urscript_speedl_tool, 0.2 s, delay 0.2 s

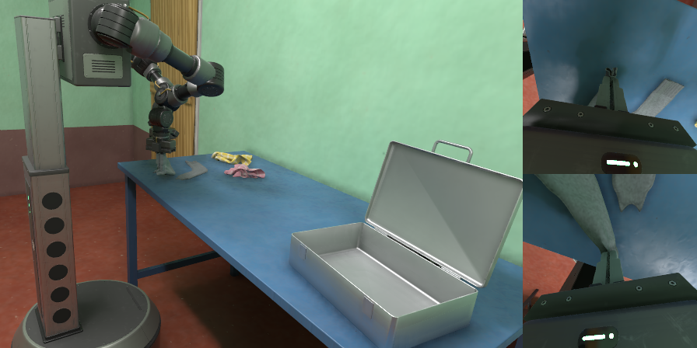R -378 478 1564, 0 100 0, 96 0 -29, 3. L -425 479 1789, 0 100 0, 78 0 62, 3. Base. Camera 541, 2 29 96, 100 -8 0

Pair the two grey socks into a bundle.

speedl(in_tool([0.022, 0.028, -0.054, -0.01, -0.01, 0.04]), a=5) # right
rq_move(255) # right
speedl(in_tool([-0.012, 0.035, -0.054, 0.00, 0.00, 0.02]), a=5) # left
rq_move(255) # left
set_base([0.000, 0.000, 0.00])
